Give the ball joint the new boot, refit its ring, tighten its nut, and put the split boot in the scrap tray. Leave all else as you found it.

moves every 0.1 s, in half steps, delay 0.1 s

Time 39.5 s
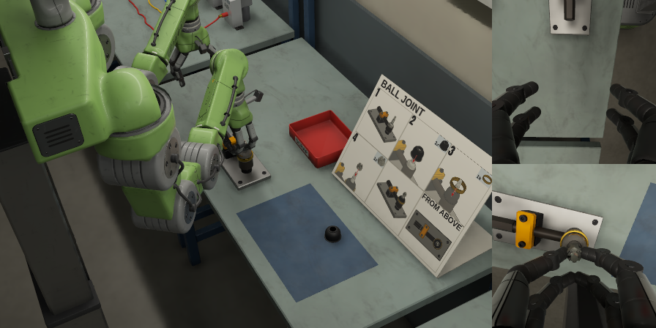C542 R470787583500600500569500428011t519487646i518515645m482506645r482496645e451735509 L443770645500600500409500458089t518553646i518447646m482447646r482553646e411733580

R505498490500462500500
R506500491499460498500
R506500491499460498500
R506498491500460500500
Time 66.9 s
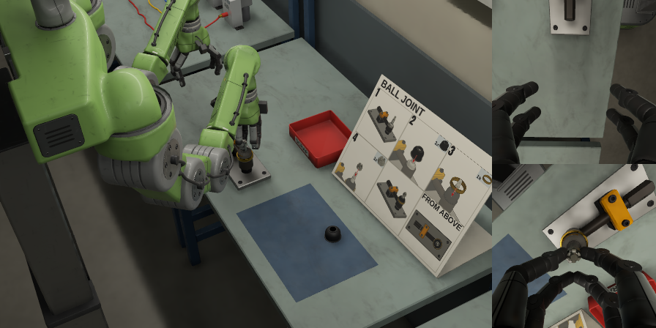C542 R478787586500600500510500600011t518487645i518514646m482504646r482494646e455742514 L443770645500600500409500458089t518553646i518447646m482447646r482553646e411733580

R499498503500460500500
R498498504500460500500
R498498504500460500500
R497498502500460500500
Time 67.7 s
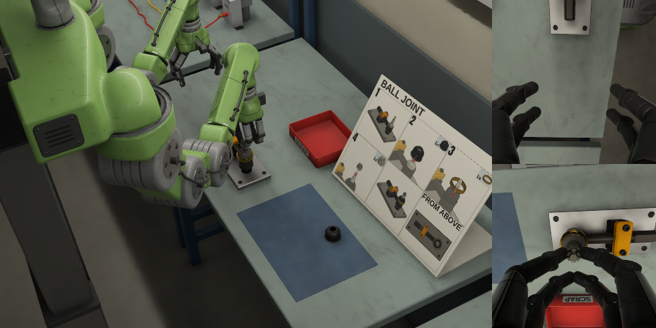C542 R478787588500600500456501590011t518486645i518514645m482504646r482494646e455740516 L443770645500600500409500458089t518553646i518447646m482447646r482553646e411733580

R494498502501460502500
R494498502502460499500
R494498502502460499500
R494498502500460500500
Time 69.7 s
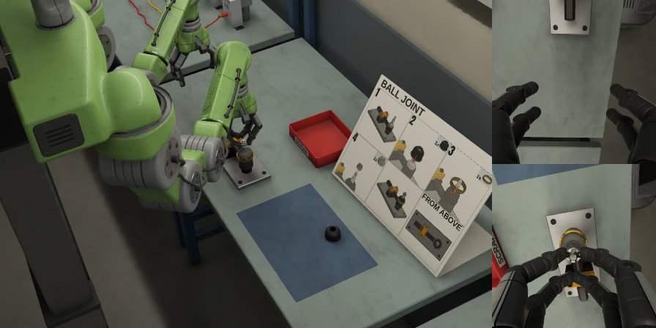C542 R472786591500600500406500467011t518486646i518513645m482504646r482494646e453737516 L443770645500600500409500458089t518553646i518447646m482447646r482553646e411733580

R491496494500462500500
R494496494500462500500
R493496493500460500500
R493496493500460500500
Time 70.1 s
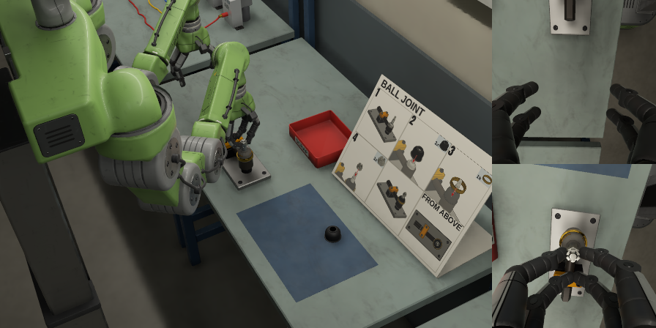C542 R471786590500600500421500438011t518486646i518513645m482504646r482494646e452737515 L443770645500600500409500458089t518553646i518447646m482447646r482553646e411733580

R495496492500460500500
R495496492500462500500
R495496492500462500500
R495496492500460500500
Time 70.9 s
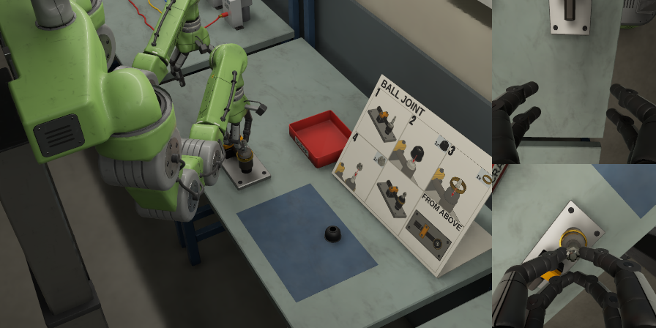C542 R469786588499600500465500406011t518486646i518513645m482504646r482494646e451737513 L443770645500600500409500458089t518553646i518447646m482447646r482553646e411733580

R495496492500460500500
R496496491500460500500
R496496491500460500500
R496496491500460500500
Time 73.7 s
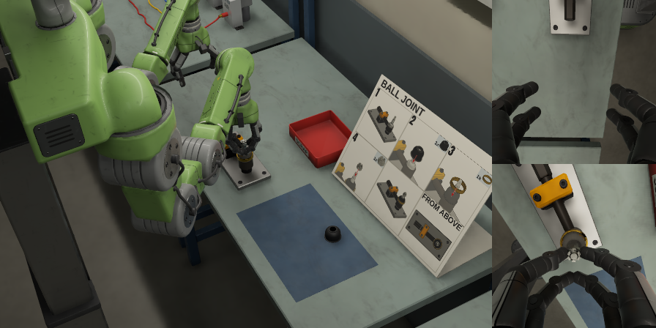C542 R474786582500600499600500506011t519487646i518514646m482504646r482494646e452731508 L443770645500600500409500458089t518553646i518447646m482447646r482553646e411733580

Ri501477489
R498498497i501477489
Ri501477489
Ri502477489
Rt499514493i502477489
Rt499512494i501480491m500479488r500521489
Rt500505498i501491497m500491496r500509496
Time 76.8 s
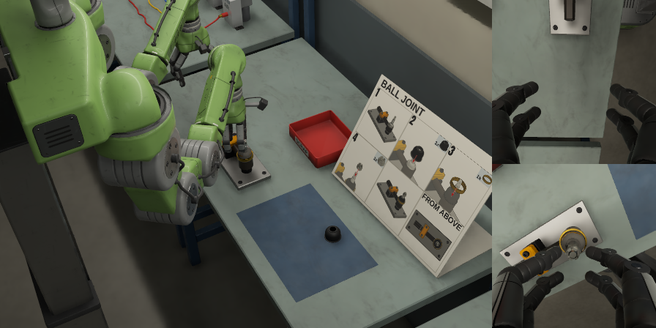C542 R469786587500600500478500402029t519478647i518523646m482522647r482478647e451736513 L443770645500600500409500458089t518553646i518447646m482447646r482553646e411733580

R504496509500590500500
R507496507500588500500
R509498506500590500500
R510500505502590499500
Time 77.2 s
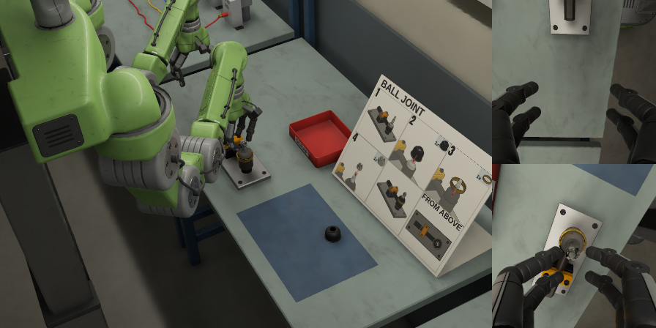C542 R470786589500600500429500430029t519478647i518523646m482522647r482478647e452737515 L443770645500600500409500458089t518553646i518447646m482447646r482553646e411733580

R512500504502590499500
R513500501500590500500
R512500500500590500500
R512498497502590499500
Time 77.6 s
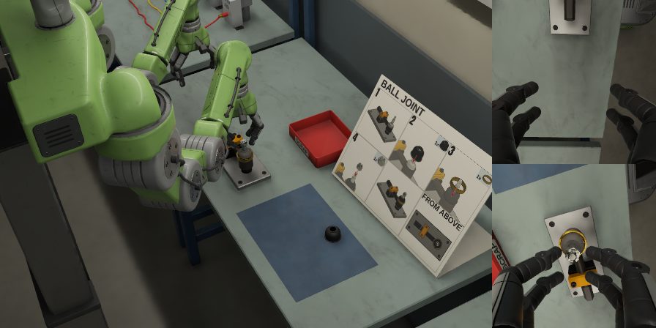C542 R473786591500600500401500488029t519478647i518523646m482522647r482478647e453737517 L443770645500600500409500458089t518553646i518447646m482447646r482553646e411733580

R513498494500590500500
R512496492500590500500
R511496491500588500500
R511500488500590500500
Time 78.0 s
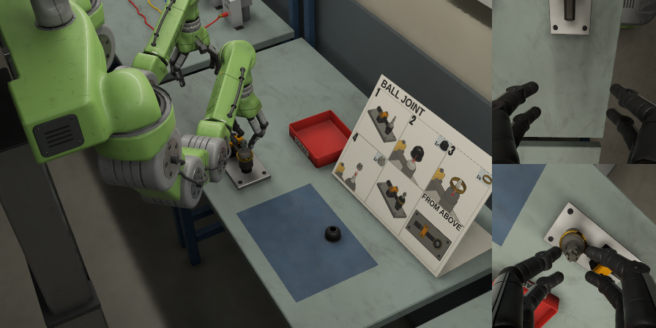C542 R476786590500600500414500551029t519478647i518523646m482522647r482478647e455738517 L443770645500600500409500458089t518553646i518447646m482447646r482553646e411733580

R510500486502590499500
R507498486502590499500
R503498486500588500500
R502498484500590500500
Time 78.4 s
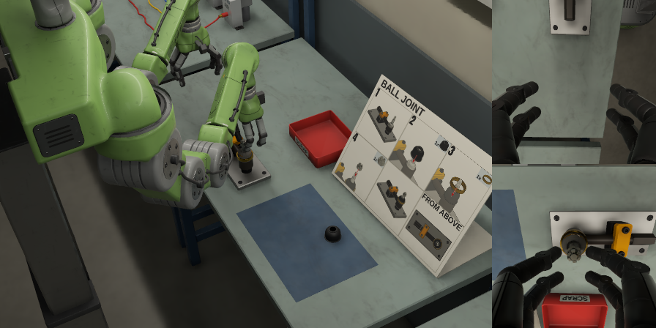C542 R478786588500600500463500593029t519478647i518523646m482522647r482478647e455740515 L443770645500600500409500458089t518553646i518447646m482447646r482553646e411733580

R502498484500590500500
R497500485500580500500
R497498488500566500500
R495498489500550500500
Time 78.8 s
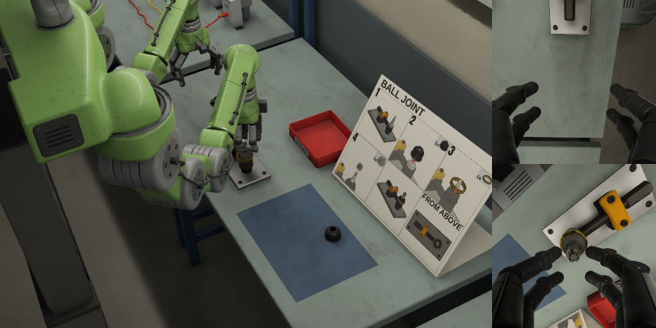C542 R478786585500600500528500596029t519478647i518523646m482522647r482478647e455743513 L443770645500600500409500458089t518553646i518447646m482447646r482553646e411733580

R496498491500538500500
R497498492500522500500
hold
hold
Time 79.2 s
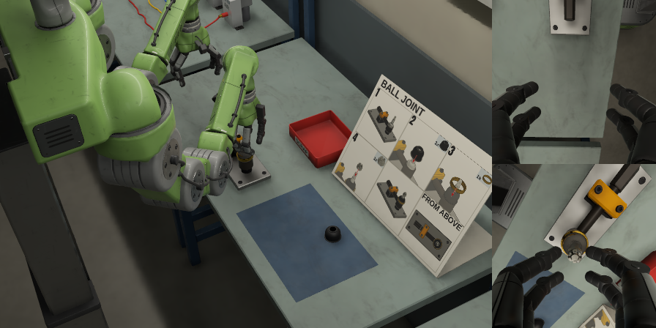C542 R478786584500600500545500589029t519478647i518523646m482522647r482478647e455743513 L443770645500600500409500458089t518553646i518447646m482447646r482553646e411733580

R500500500t499502500i500499500m500498500r500502500
Rt499503499i500498499m500497499r500503499
Rt500508497i500490497m500489497r500511497
R501498497t500505500i500496500m500496500r500504500
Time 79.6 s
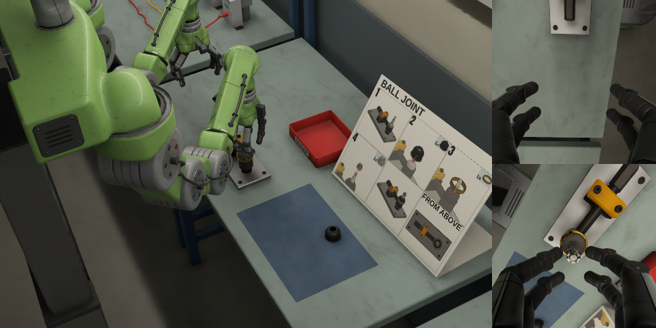C542 R478786584500600500544500590022t518481646i518520645m482519646r482482646e455743513 L443770645500600500409500458089t518553646i518447646m482447646r482553646e411733580

Ri500498501m500497501r500503501
Rt500497502i500499502m500499502r500501502
Rt500497500i500497501m500496501r500503501
Ri500496500m500495500r500505500
Ri500495500m500494500r500506500
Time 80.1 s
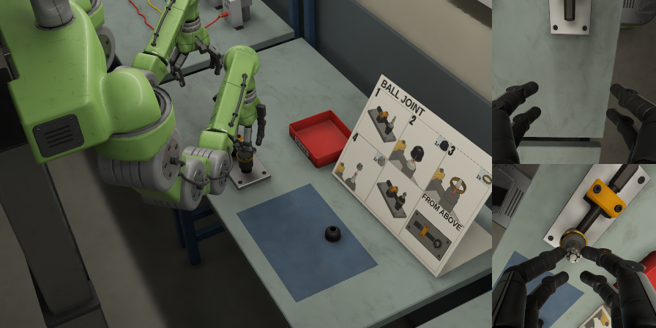C542 R478786584500600500544500590019t518482647i518516647m482515647r482485647e455743513 L443770645500600500409500458089t518553646i518447646m482447646r482553646e411733580

Ri500495500m500494500r500506500
Ri500500499m500494500r500505500
Ri500501499m500494499r500506499
Rt500506498i500490496m500492496r500508496
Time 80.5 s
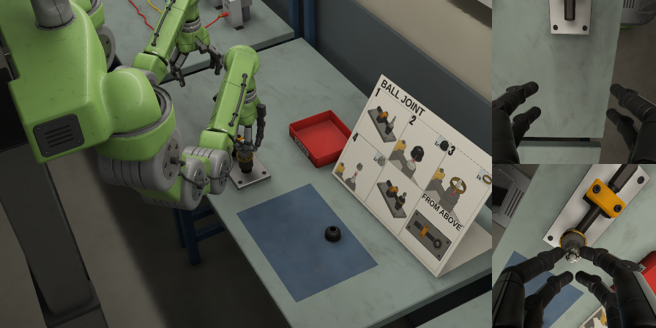C542 R478786585500600500544500590017t518481646i518514647m482508647r482492647e455743513 L443770645500600500409500458089t518553646i518447646m482447646r482553646e411733580

Rt500512496i500480492m500484491r500516491
Rt500516493i500473487m500478486r500522486
hold
Rt500514494i500475488m500478488r500522488
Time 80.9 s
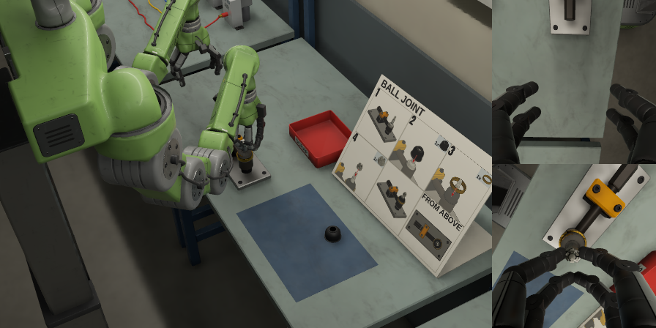C542 R478786585500600500544500590011t518485645i518512646m482505645r482495645e455743513 L443770645500600500409500458089t518553646i518447646m482447646r482553646e411733580

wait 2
R498498497500484500500
R499498498500468500500
R500498500500460500500
R499498503500458500500
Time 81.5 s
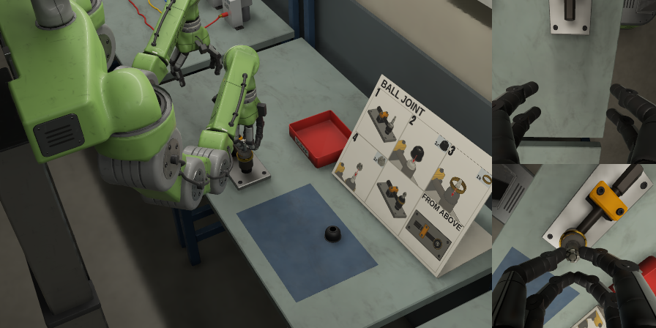C542 R478786585501600500535500594011t518485645i518512646m482505645r482495645e455743513 L443770645500600500409500458089t518553646i518447646m482447646r482553646e411733580

R499498503500458500500
R498498501501460502500
R498498501501460502500
R498498501500460500500
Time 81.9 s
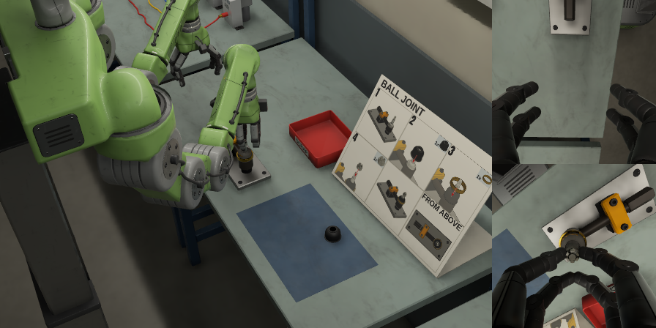C542 R478786586500600500506500600011t518485645i518512646m482505645r482495645e455742514 L443770645500600500409500458089t518553646i518447646m482447646r482553646e411733579

R498498501500460500500
R498498501500458500500
R499498503500458500500
R498498504500460500500
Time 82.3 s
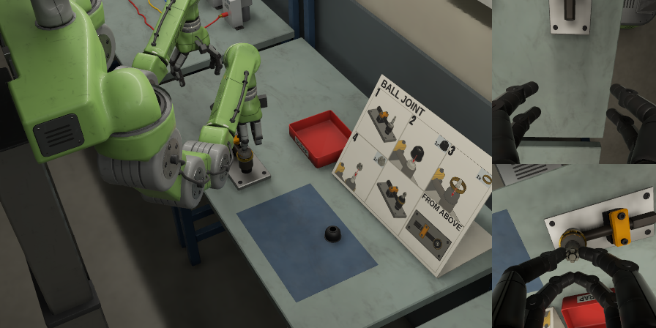C542 R478786588500600500477500597011t518485645i518512646m482505645r482495645e456741515 L443770645500600500409500458089t518553646i518447646m482447646r482553646e411733580

R497498502500460500500
R497498502502460499500
R497498502502460499500
R497498502500460500500
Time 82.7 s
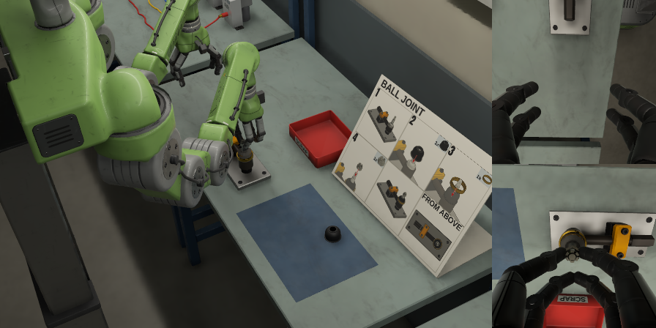C542 R478786589500600500447500585011t518485645i518512646m482505645r482495645e455739516 L443770645500600500409500458089t518553646i518447646m482447646r482553646e411733580

R497498502500460500500
R496498500500460500500
R496498500500460500500
R496498500500460500500
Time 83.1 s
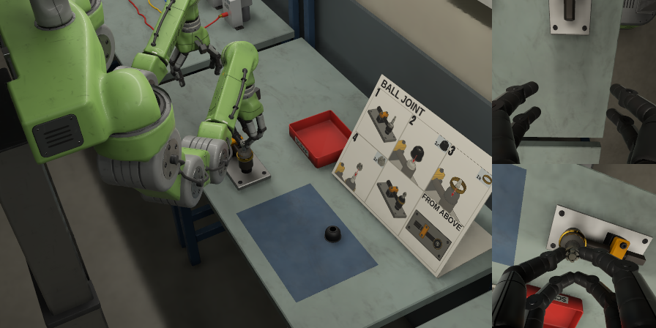C542 R477786590500600500427500569011t519485645i518512646m482505645r482495645e455738517 L443770645500600500409500458089t518553646i518447646m482447646r482553646e411733580

R496498498502460499500
R496498498502460499500
R496498498500460500500
R494498499500460500500
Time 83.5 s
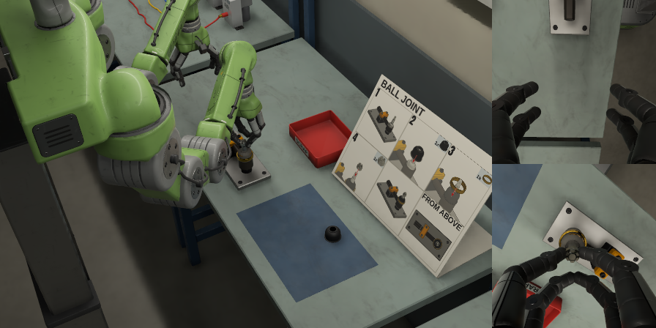C542 R476786591500600500411500545011t518485645i518512646m482505645r482495645e455738517 L443770645500600500409500458089t518553646i518447646m482447646r482553646e411733580

R494498499500460500500
R496498498500460500500
R496498498500462500500
R496498498502462499500
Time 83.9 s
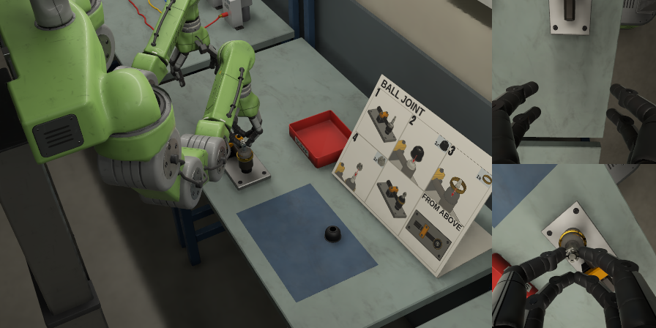C542 R474786591499600500401499513011t518485645i518512646m482505645r482495645e454737517 L443770645500600500409500458089t518553646i518447646m482447646r482553646e411733580

R494498499502460499500i500474487
R494496499500460500500
R496498498500460500500
R496498498500460500500
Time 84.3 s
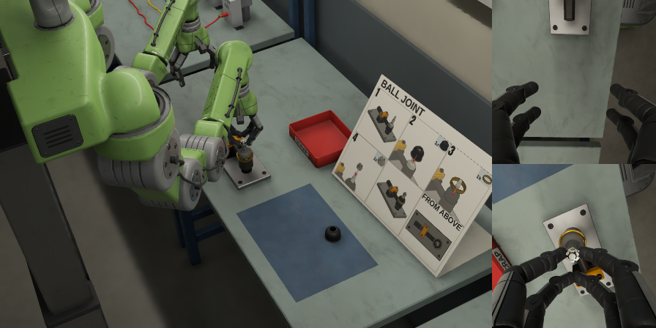C542 R473786591500600500401500489011t519485645i518512646m482505645r482495645e454737517 L443770645500600500409500458089t518553646i518447646m482447646r482553646e411733580

R495498496502460499500
R495498496502460499500
R495498496500460500500
R497498495500460500500
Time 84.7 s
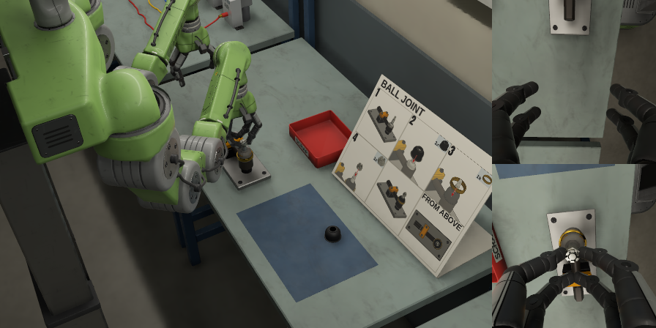C542 R472786590500600500410500457011t519485645i518512646m482505645r482495645e453737516 L443770645500600500409500458089t518553646i518447646m482447646r482553646e411733580

R497498495500460500500
R495496496502460499500
R495496496502460499500
R497496495502460499500
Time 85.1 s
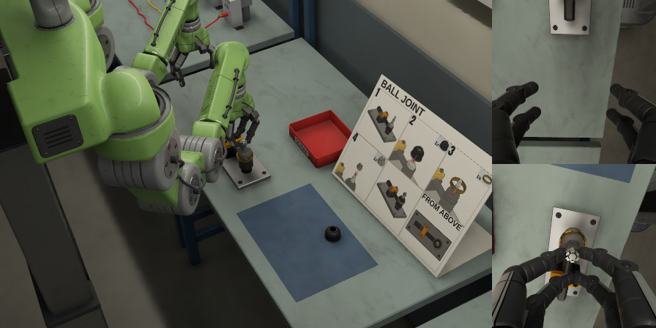C542 R471786590499600500423500436011t518485645i518512646m482505645r482495645e452737516 L443770645500600500409500458089t518553646i518447646m482447646r482553646e411733580

R497496495500460500500
R497496495500460500500
R497496495500460500500
R497496495502460499500
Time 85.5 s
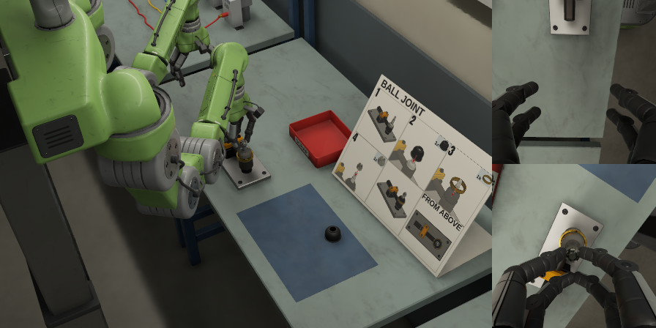C542 R470786589499600500448499415011t518485645i518512646m482505645r482495645e452737514 L443770645500600500409500458089t518553646i518447646m482447646r482553646e411733580

R497496495502460499500
R496496493500460500500
R497496492500460500500
R498496494500460500500
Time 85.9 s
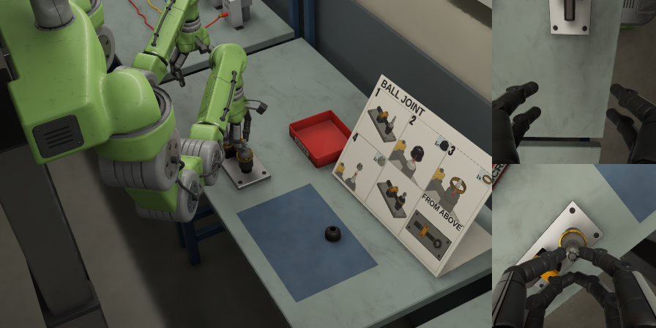C542 R469786587500600500475499403011t518485645i518512646m482505645r482495645e451737513 L443770645500600500409500458089t518553646i518447646m482447646r482553646e411733580

R498496494502460499500
R497496492502460499500
R498496494500460500500
R498496494500460500500
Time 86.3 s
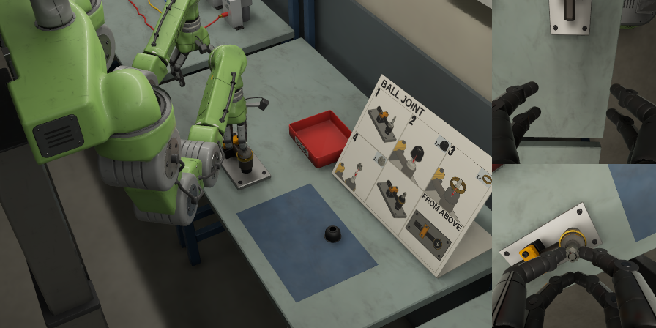C542 R469786586500600500500500400011t518485645i518512647m482505645r482495645e451737512 L443770645500600500409500458089t518553646i518447646m482447646r482553646e411733580

R498496494501460502500
R498496494501460502500
R498496494502460499500
R498496494502460499500
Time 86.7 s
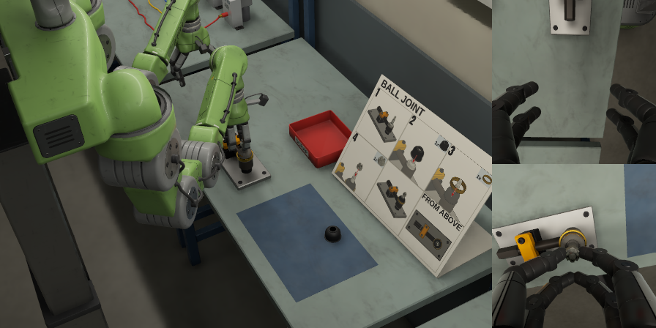C542 R469786585499600499532500405011t518485645i518512647m482505645r482495645e451736511 L443770645500600500409500458089t518553646i518447646m482447646r482553646e411733580

R498496494500460500500
R500496496500460500500t500513495i501473486
R500496496500460500500
R501496494501460502500
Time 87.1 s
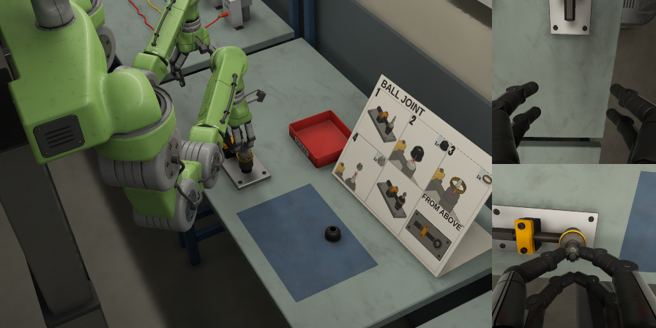C542 R470786583500600499558499418011t518485645i518512647m482505645r482495645e451735510 L443770645500600500409500458089t518553646i518447646m482447646r482553646e411733580

R500496496501460502500
R500496496500460500500
R500496496502458499500
R500496496503460501500
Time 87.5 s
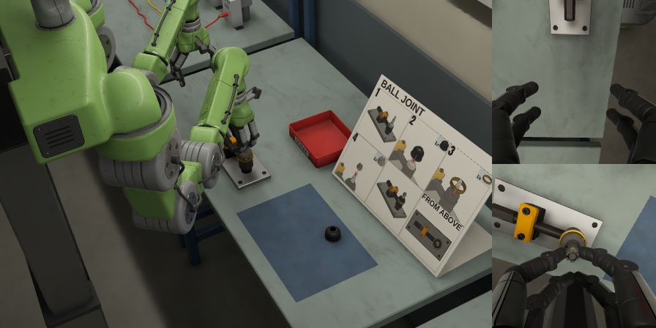C542 R471786583500600499576499435011t519485646i518512647m482505645r482495645e451734509 L443770645500600500409500458089t518553646i518447646m482447646r482553646e411733580

R500496496501460502500
R500496496500460500500
R500494496500460500500
R501494497500460500500
